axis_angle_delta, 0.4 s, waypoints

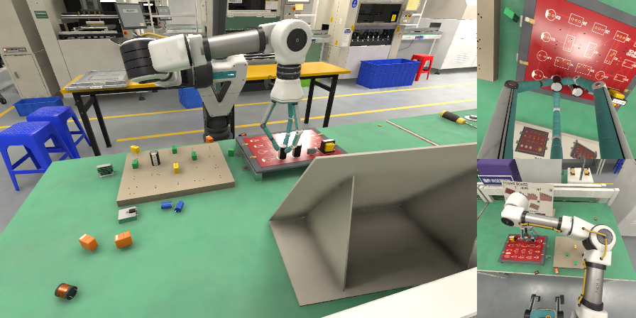R 627 59 51, 1 3 -100, 27 96 3, 19, tips 0 -15 198, 14 9 198, -14 9 198. Base. Camera 1186 -255 398, -81 26 -53, 30 95 0

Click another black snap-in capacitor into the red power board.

position: -0.4 -1.5 2.4; rotation: -0.07 0.40 -0.92 0.6; gripper: 2.2; thumb: 0.0 -0.2 0.0; index: 0.2 0.1 0.0; middle: -0.1 0.1 0.0
base: 0.0 0.0 0.0
